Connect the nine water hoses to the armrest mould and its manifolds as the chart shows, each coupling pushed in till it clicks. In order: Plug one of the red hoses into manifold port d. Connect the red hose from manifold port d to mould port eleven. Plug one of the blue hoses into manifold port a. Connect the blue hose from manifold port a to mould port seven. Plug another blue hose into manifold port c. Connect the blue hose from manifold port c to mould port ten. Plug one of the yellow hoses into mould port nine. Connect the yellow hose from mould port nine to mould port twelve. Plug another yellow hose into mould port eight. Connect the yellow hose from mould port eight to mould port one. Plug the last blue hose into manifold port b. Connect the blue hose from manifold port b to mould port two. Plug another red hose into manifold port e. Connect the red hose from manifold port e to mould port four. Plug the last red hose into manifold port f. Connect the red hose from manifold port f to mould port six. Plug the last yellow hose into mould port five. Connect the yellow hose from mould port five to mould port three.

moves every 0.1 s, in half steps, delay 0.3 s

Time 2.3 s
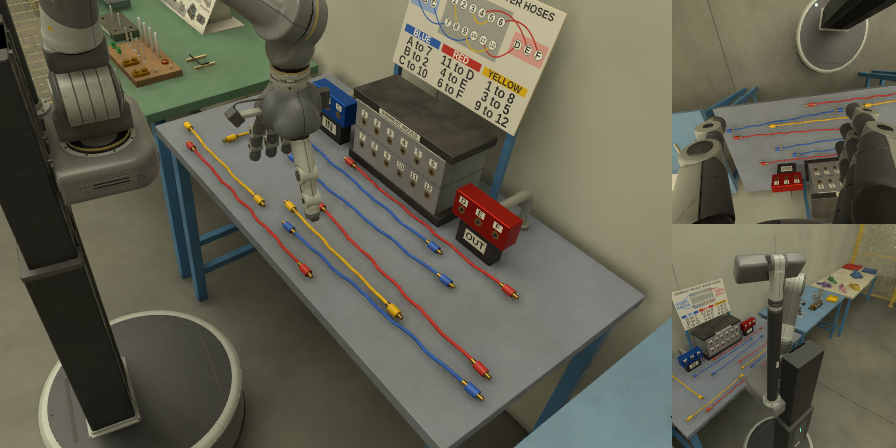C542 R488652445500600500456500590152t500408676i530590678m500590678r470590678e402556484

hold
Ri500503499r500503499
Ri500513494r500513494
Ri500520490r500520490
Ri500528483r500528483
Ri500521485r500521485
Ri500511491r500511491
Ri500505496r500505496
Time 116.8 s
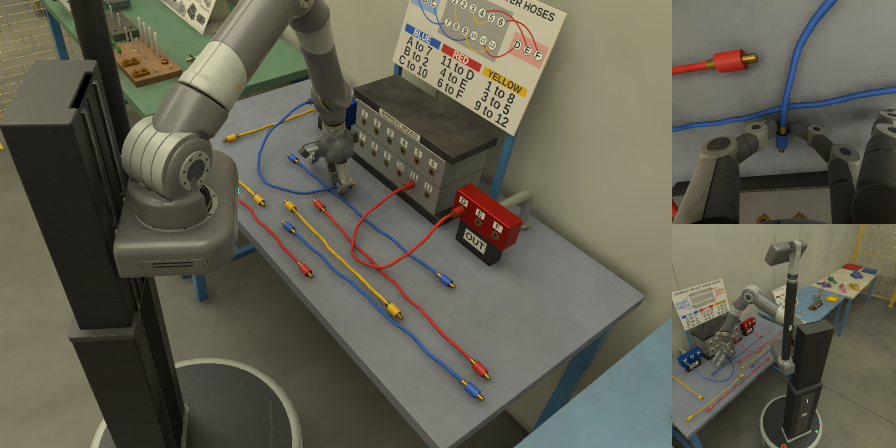C542 R514752569512599500461505592015t500480676i530621660m500518677r470625657e481601522

R501506498497502498500t500501500m500497501
Rt500510496i500502498m500488495r500497502
Rt500519490i500498501m500473486r500493506
Rt500529485i500495504m500461477r500493506
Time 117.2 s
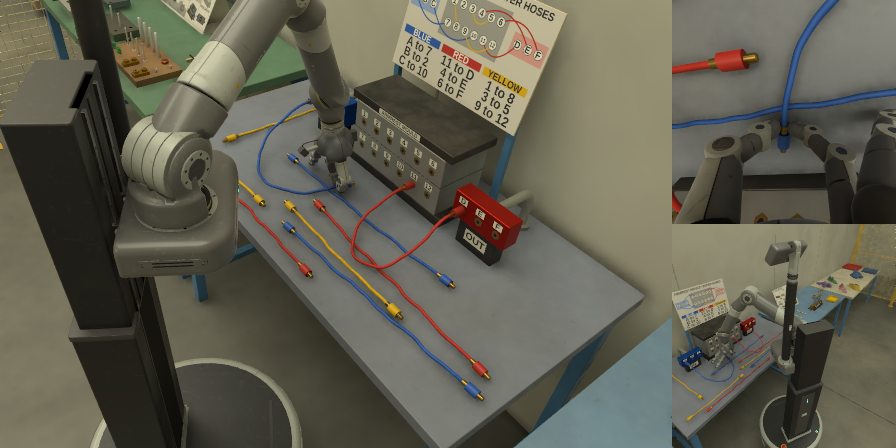C542 R514752569513599497461508592008t500483676i530621660m500515678r470625657e479601523

Ri500493505r500492506
Ri500495504r500492506
Ri500497502r500492506
R499502497500500500500i500497502r500492505
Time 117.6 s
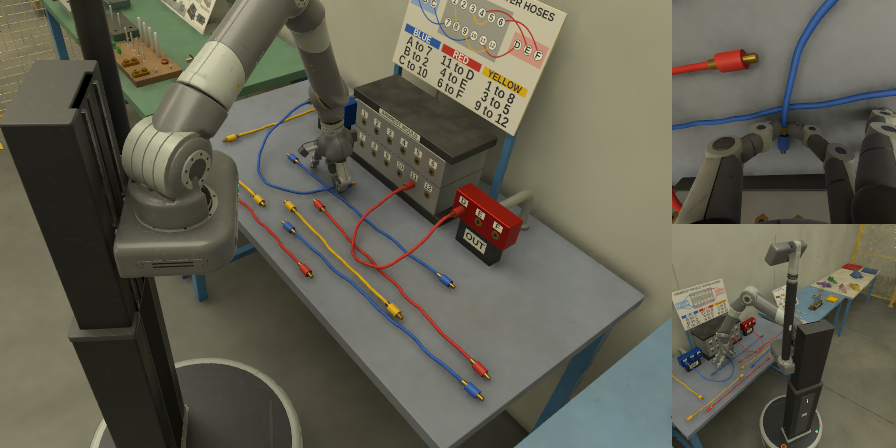C542 R514753569514599496461509592004t500486675i530613667m500513676r470617663e479602524

R501486496506500502500r500492505
R501464496513500506500i500496503r500492505
R497436498511500505500i500496503r500492505
R492418497506502502500i500497502r500492504
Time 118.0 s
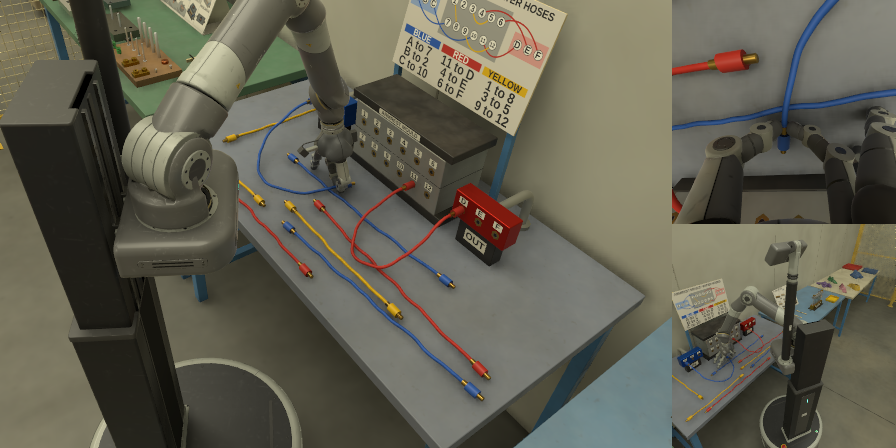C542 R514752569513599499461506592004t500486675i530610669m500513676r470607670e480600522

R488414500509504504500i500499500r500496502
R486426503513502509500i500501499r500497501
R484456525513490509500i500499500r500497501
R479488553510476507500i500496502
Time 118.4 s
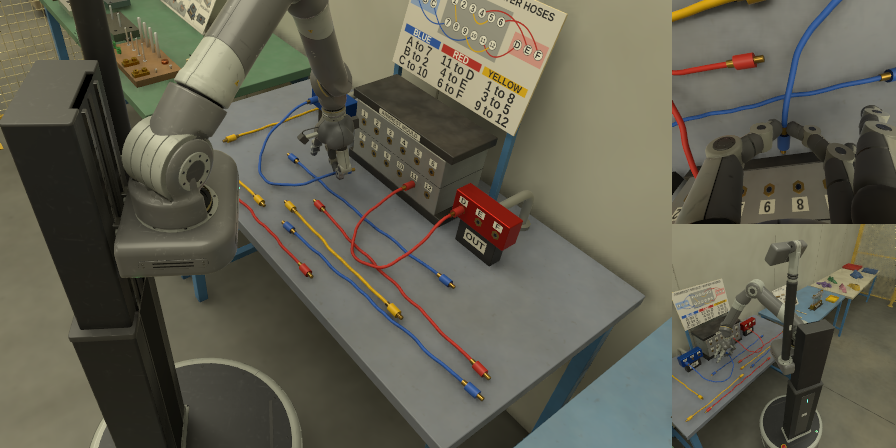C542 R512736569510599507462498593004t500486675i530606672m500513676r470598675e480588511

R490506567508468505500
R506514561505468503500i500495503
R527522546504478501500
R535528537504490501500
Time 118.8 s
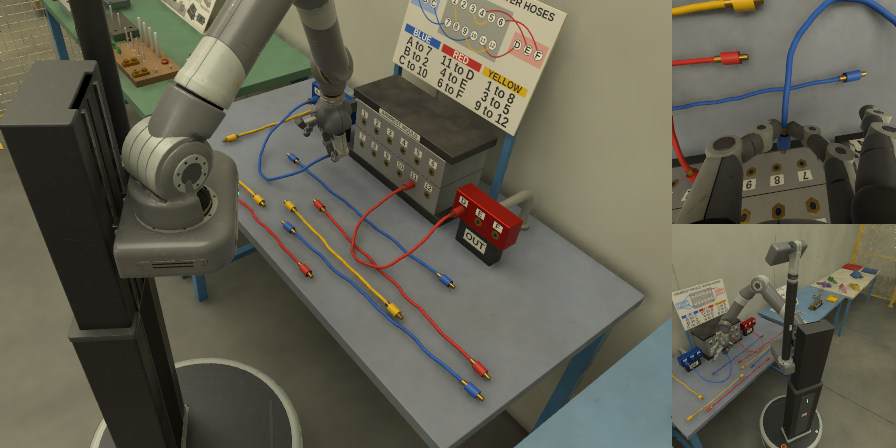C542 R509731579503599516449488585004t500486675i530603673m500513676r470595676e485587507

R530522527
R521512516
R508504505
R501502498500500500500
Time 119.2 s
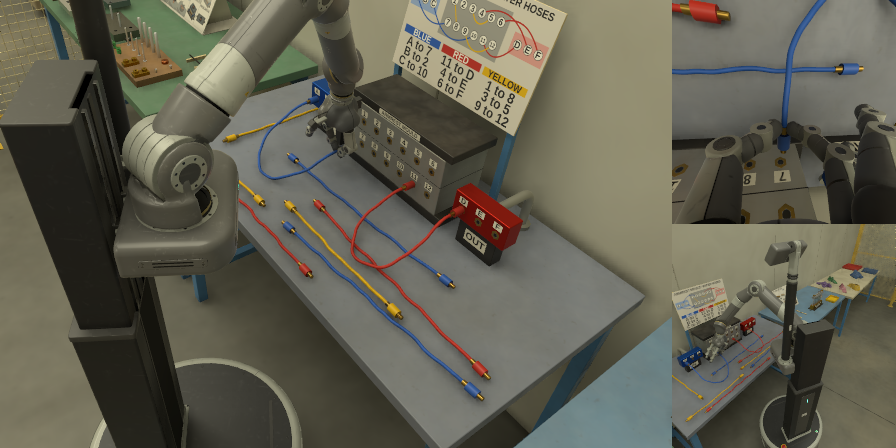C542 R515736587501598517440486579004t500486675i530600675m500513676r470595676e492596510

hold
hold
R500498500
hold
